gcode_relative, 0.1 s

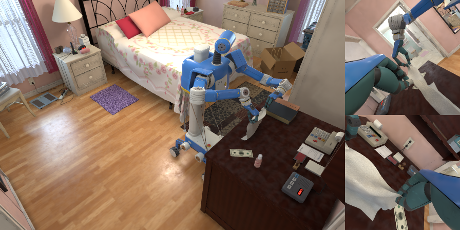R 525 -180 1027, 0 0 -100, 100 -1 0, 0, tips 15 41 122, 20 55 124, 5 55 124. L 535 11 1042, 0 -52 -86, 0 86 -52, 0, tips 15 -43 123, 22 -53 125, 4 -50 123. Base. Camera 1011 -1387 2121, -55 51 -66, 69 72 -2

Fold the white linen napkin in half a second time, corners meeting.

T1 G91 G1 X11.6 Y0.6 Z-15.3 A0.0 B0.0 C0.0 S0.4
T2 G91 G1 X12.4 Y-0.6 Z-15.5 A0.5 B0.5 C1.3 S0.0
